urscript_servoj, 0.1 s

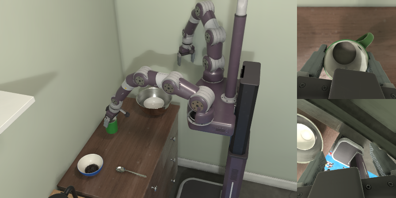R joints 49 2 35 109 1 29 -2, 278 -437 342, 6 -6 -100, -74 -67 0, 94. L joints -10 70 9 64 0 14 -2, 642 84 154, 38 -7 -92, -20 -98 -1, 80. Torso joints 884. Camera -98 1320 1349, 29 -75 -59, -95 -32 -5
servoj([0.8573, 0.0373, 0.6104, 1.9035, 0.0120, 0.5040, -0.0316]) # right
rq_move(0) # right
servoj([-0.1775, 1.2292, 0.1510, 1.1178, 0.0064, 0.2408, -0.0267]) # left
rq_move(39) # left
set_torso([0.884])

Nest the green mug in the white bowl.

servoj([0.8578, 0.0370, 0.6107, 1.9038, 0.0136, 0.5031, -0.0337]) # right
servoj([-0.2488, 1.1315, 0.1791, 1.1995, 0.1199, 0.2379, -0.1993]) # left
rq_move(66) # left
